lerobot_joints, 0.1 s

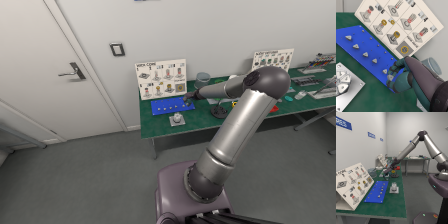R joints 44 41 34 103 -7 9 -28, 584 -96 864, 1 0 -100, 98 21 1, 15, tips 15 31 124, 24 61 125, 6 63 125, -9 41 62, -22 40 56. Torso joints 638. Base. Head -9 52. Camera 17 141 1517, 61 -9 -78, -15 -99 0
{"j1.pos": 44.1, "j2.pos": 41.1, "j3.pos": 34.1, "j4.pos": 103.3, "j5.pos": -7.5, "j6.pos": 8.8, "j7.pos": -28.4, "grip.pos": 16, "thumb_x.pos": 15.2, "thumb_y.pos": 31.4, "thumb_z.pos": 123.9, "index_x.pos": 24.0, "index_y.pos": 60.6, "index_z.pos": 124.7, "middle_x.pos": 5.9, "middle_y.pos": 62.7, "middle_z.pos": 125.4, "ring_x.pos": -9.5, "ring_y.pos": 40.5, "ring_z.pos": 61.9, "little_x.pos": -21.6, "little_y.pos": 39.6, "little_z.pos": 56.0, "t1.pos": 637.8, "forward.pos": 0.0, "left.pos": 0.0, "turn_left.pos": 0.0, "pan.pos": -8.6, "tilt.pos": 51.6}

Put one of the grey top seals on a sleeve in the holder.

{"j1.pos": 46.9, "j2.pos": 37.0, "j3.pos": 39.2, "j4.pos": 107.9, "j5.pos": -6.9, "j6.pos": 9.7, "j7.pos": -29.4, "grip.pos": 0, "thumb_x.pos": 15.2, "thumb_y.pos": 37.4, "thumb_z.pos": 122.5, "index_x.pos": 23.0, "index_y.pos": 58.2, "index_z.pos": 124.3, "middle_x.pos": 5.9, "middle_y.pos": 60.2, "middle_z.pos": 123.9, "ring_x.pos": -10.0, "ring_y.pos": 41.2, "ring_z.pos": 61.7, "little_x.pos": -21.4, "little_y.pos": 39.6, "little_z.pos": 56.1, "t1.pos": 637.7, "forward.pos": 0.0, "left.pos": 0.0, "turn_left.pos": 0.0, "pan.pos": -8.6, "tilt.pos": 51.6}
